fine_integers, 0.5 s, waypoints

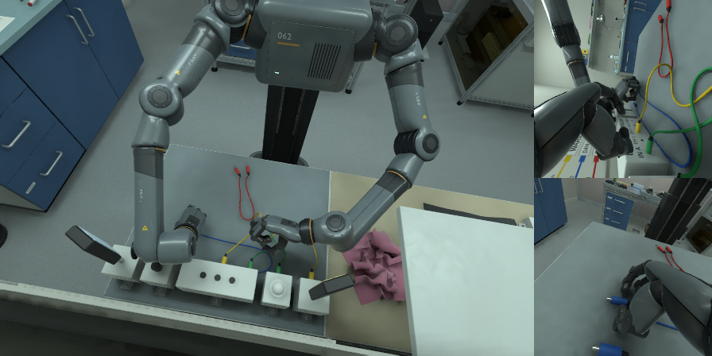R 525 -305 4, -4 -33 -94, -96 27 -5, 11, tips 17 27 107, 26 65 109, 6 44 75, -13 40 67. L 585 -72 96, 47 -53 -70, 53 81 -26, 11, tips 17 -27 107, 26 -66 109, 6 -44 75, -13 -40 66. Base. Camera 782 -77 793, -51 1 -86, -10 99 7
52513,-30516,420,17324,-23047,3537,1100,1729,2713,10726,2562,6520,10891,560,4405,7457,-1308,3999,6677,58546,-7208,9637,5684,23594,-5807,1122,1727,-2707,10747,2569,-6590,10880,560,-4368,7472,-1312,-4040,6644,0,0,0

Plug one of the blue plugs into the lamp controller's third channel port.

52552,-30527,-599,17357,-23035,3560,937,1742,2937,10767,2531,6336,10913,560,4413,7458,-1324,4012,6612,58541,-7209,9640,5684,23592,-5812,1160,1731,-2701,10749,2591,-6592,10876,560,-4369,7482,-1341,-4120,6567,-6,0,4
